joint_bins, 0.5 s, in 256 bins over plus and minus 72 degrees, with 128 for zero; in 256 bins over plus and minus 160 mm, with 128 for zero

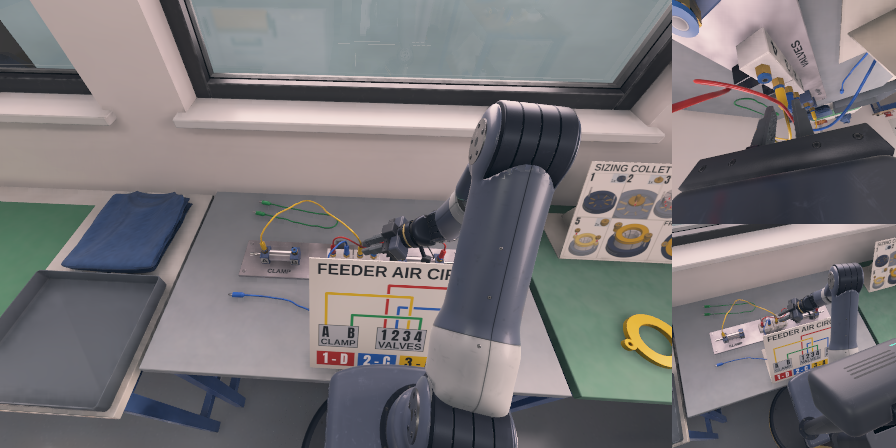R joints 10 51 101 69 52 -142, 488 95 105, 16 72 -67, -97 23 2, 25. Torso joints 581. Base. Camera 17 158 781, 63 4 -78, 6 -100 0

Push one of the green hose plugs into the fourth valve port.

126 115 120 115 137 201 89 128 128 128 128
